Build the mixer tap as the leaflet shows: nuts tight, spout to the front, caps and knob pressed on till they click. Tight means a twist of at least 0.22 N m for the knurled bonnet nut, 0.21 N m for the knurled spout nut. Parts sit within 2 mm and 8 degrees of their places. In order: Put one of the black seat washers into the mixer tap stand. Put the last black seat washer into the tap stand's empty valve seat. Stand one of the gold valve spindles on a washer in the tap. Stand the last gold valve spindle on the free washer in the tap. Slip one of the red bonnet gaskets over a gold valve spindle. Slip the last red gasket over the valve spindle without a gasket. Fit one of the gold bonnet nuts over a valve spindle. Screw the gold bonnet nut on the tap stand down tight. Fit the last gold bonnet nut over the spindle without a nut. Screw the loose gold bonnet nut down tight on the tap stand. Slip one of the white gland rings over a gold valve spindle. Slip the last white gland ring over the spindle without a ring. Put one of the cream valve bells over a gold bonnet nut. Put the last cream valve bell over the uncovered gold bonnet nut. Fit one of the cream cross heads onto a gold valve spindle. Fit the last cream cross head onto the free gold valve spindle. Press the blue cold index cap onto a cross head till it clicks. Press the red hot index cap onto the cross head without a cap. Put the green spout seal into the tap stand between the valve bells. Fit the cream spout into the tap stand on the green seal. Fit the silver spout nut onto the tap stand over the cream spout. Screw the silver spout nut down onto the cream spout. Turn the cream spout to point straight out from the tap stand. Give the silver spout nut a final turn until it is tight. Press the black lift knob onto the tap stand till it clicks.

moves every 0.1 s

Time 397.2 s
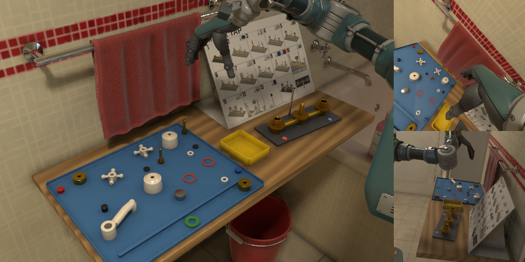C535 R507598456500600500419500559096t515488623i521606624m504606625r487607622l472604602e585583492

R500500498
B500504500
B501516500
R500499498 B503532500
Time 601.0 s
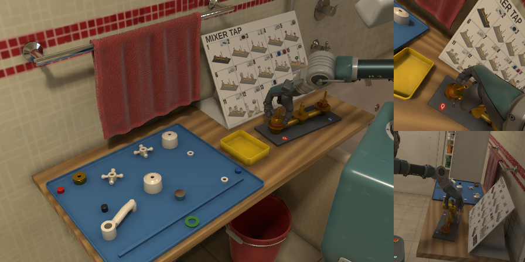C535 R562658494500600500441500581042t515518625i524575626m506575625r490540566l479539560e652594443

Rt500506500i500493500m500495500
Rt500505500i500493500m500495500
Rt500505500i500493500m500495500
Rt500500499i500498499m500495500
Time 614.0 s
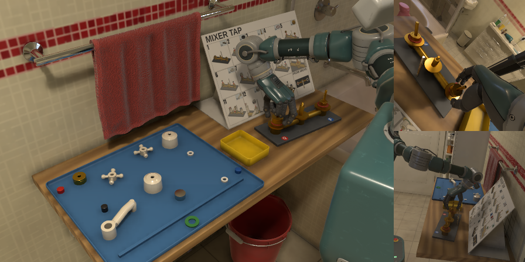C535 R561658494500600500585500447044t515517625i524576625m506576625r490540566l479539560e606590466

R500499498500465500500
R500499499500465499500
R501499499500465499500
R501500499500464500500
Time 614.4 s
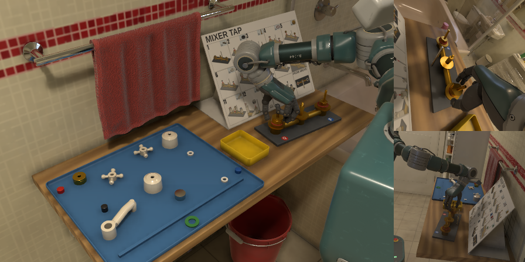C535 R561658494500600500600500494044t515517625i524576625m506576625r490540566l479539560e608589466

R500500498500464500500e513495497
R500500498501465500500
R499499498501465500500
R500500498500465500500
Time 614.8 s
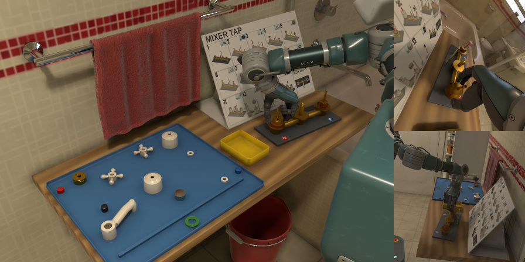C535 R561658494500600500593500537044t515517625i524576625m506576625r490540566l479539560e614588465

R500499499500465500500
R501499499500465500500
R501499498500465500500
R500499498500465500500
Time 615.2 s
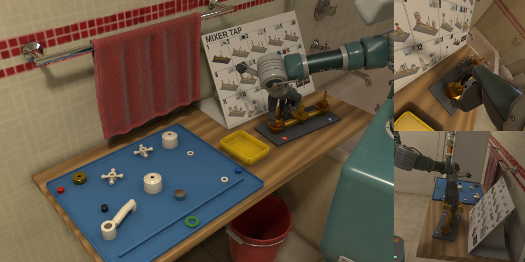C535 R561658494500600500559500581044t515517625i524576625m506576625r490540566l479539560e624588461

R500499498500465500500
R500499499500464501500
R501499499500464501500
R501499499500465501500e532506479
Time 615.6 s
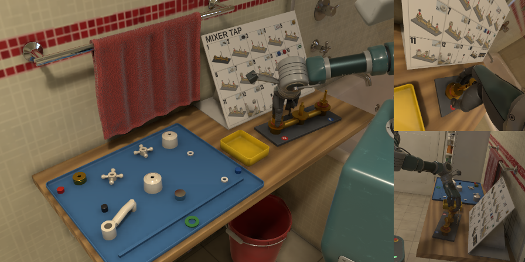C535 R561658494500600500512500599044t515517625i524576625m506576625r490540566l479539560e637589455

R500499499501465500500e530507479
R500499499501465500500e528506479
R500499499500468501500
R501499499500472501500
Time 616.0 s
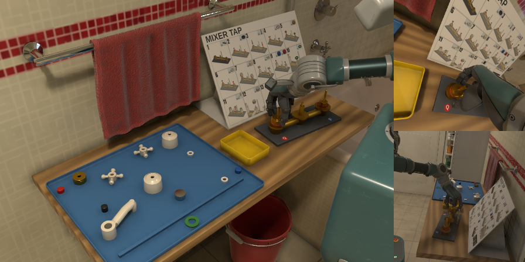C535 R561658494500600500466500594044t515517625i524576625m506576625r490540566l479539560e647591447

R500499499500477501500
R500499500500481500500
R500500500500486500500
R500500500500490500500
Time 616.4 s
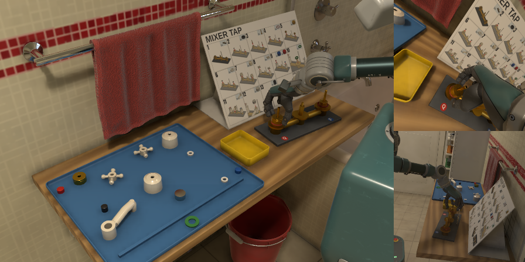C535 R561658494500600500444500583044t515517625i524576625m506576625r490540566l479539560e651591444

hold
R500499499500498500500
hold
Rt500505500i500496500m500495500
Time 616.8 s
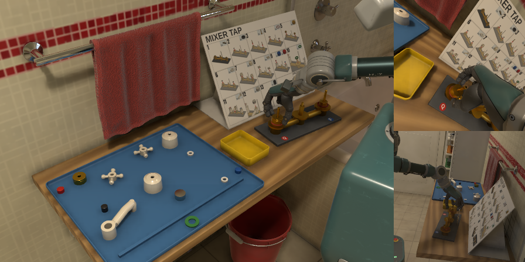C535 R561658494500600500441500581044t515517625i524576625m506576625r490540566l479539560e651591444

hold
Rt500505500i500496500
Rt500505500i500496500m500496500
Rt500504500i500496500m500496500
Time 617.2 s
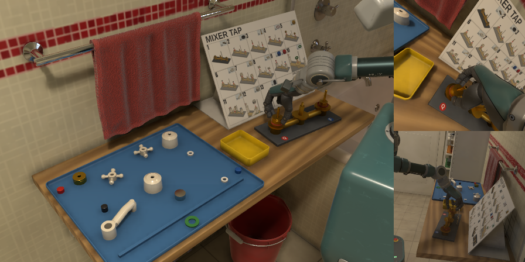C535 R561658494500600500441500581032t515523625i524571625m506570625r490540566l479539560e651591444

Rt500501500i500496500m500496500
Rt500499499i500496500m500501500
Ri500496500m500501500
Rt500502500i500501500m500499500
Rt501507499i500499499m500497499r500500499l500500499
Rt501508499i499498499m500496499r500500497l500500497
Rt500506499i500498500
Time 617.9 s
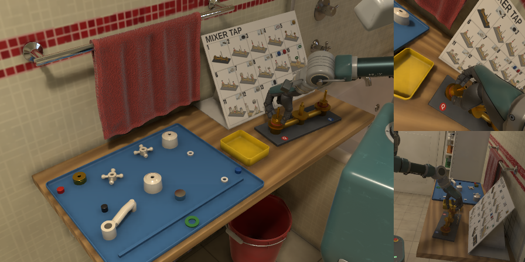C535 R561658494500600500441500581029t515524624i524568625m506569625r490540565l479539559e651591444

Rt500506499r500500497l501500497
Rt500508499i500497500m500496499r500500497l501501497
hold
Rt500509498i499496499m500495499r500500497l500500498
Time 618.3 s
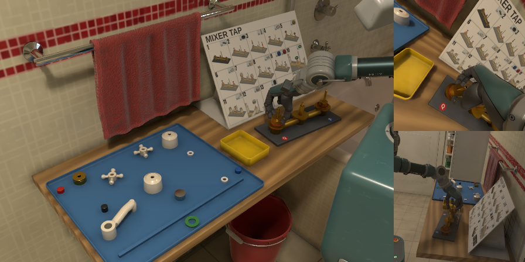C535 R561658494500600500441500581029t515524624i524567625m506568625r490540561l479540555e651591444

Rr500501497l500500498
Rl500500498
Rt501510498r500501498l500501498
Rr500501498
R500499499500501500500l500501499
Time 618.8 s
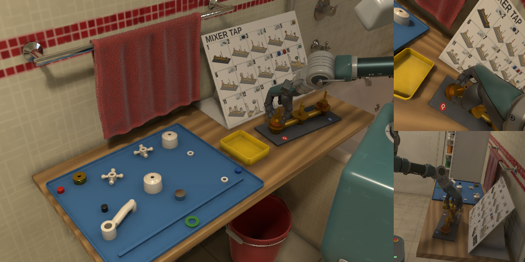C535 R561658494500600500441500581028t515524624i524567625m506568625r490541557l479540552e651591444

R500499499500504500500r500501499l500501499
R500499499500508500500m500495498r499501499
R500500499500513500500t500511498l500501499
R500500499500516500500r500501499
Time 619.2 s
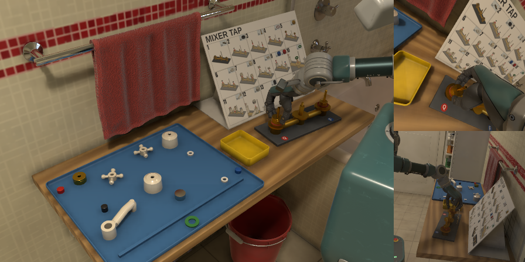C535 R561658494500600500453500588028t514524624i524567625m506568625r490542556l478541551e650591445

R500499499500519500500t501511498i500496499
R500499499500520500500
R500500499501520500500m499494498
R500500498501520500500t502512497i499496499
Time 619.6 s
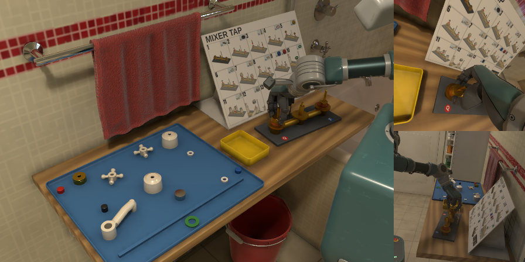C535 R561658494500600500478499598028t514524624i524567625m506568625r490543556l478542551e646591448

R500500499500520500500
R500500499500520499500
R500499499500520499500
R500499499500520500500
